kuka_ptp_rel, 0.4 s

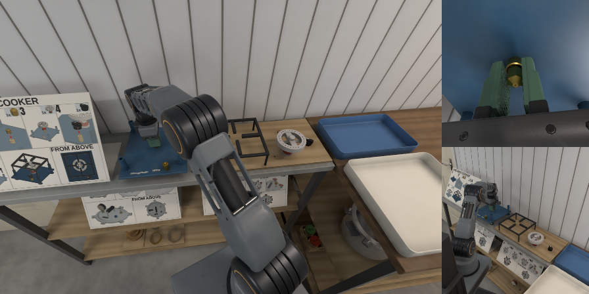R joints -11 41 74 0 66 118, 602 105 864, -1 0 -100, -95 30 0, 17. Torso joints 380. Base. Head -27 47. Camera 11 130 1407, 61 -31 -73, -45 -89 0

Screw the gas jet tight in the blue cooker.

PTP_REL {A1 0.11, A2 0.08, A3 -0.14, A4 0.32, A5 0.18, A6 13.32}
GRIP(32.3)
